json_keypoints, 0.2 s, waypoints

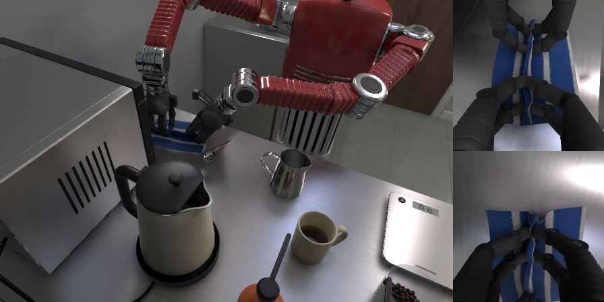R 621 -366 15, -1 0 -100, -97 -26 1, 0, tips 19 -4 146, 18 11 145, -18 8 146, -18 -7 146. L 595 -270 24, 15 -59 -80, -97 -25 0, 0, tips 18 2 146, 18 -7 148, -18 -8 140, -18 7 140. Camera 1174 105 609, -66 -30 -69, -45 89 4
{"right": {"points": [621.8, -365.5, 134.6, 630.7, -363.0, 14.6, 611.3, -368.1, 14.7], "thumb": [18.6, -4.0, 145.8], "index": [18.4, 11.0, 145.5], "middle": [-18.4, 8.2, 145.7], "ring": [-18.4, -6.9, 145.6]}, "left": {"points": [577.5, -199.6, 119.6, 585.8, -272.5, 24.1, 605.1, -267.5, 24.1], "thumb": [18.4, 1.7, 146.3], "index": [18.4, -6.7, 148.2], "middle": [-18.4, -7.9, 140.1], "ring": [-18.4, 6.6, 140.0]}}

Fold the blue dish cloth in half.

{"right": {"points": [622.2, -366.2, 146.8, 630.7, -363.5, 26.7, 611.4, -368.6, 26.8], "thumb": [18.6, 29.0, 121.1], "index": [18.4, -34.7, 110.1], "middle": [-18.4, -36.3, 108.5], "ring": [-18.4, 37.1, 109.5]}, "left": {"points": [578.6, -199.8, 133.3, 586.6, -272.7, 37.8, 606.4, -267.6, 37.7], "thumb": [18.4, -32.9, 119.9], "index": [18.4, 45.0, 103.8], "middle": [-18.4, 19.2, 122.8], "ring": [-18.4, -20.3, 122.7]}}
